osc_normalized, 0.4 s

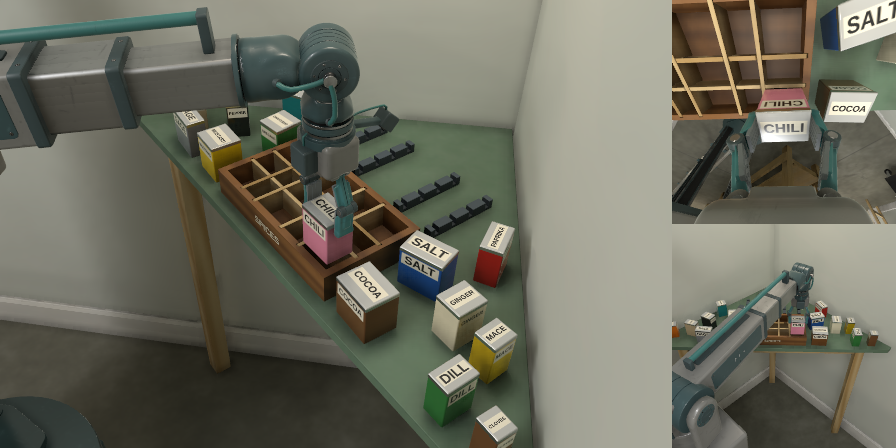R 674 140 119, 0 0 -100, 70 -72 0, 59. Camera 782 -543 711, -11 74 -66, 99 14 0

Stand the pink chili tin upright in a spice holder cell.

[-0.006, -0.008, -0.023, 0.000, 0.000, 0.000, -0.03]
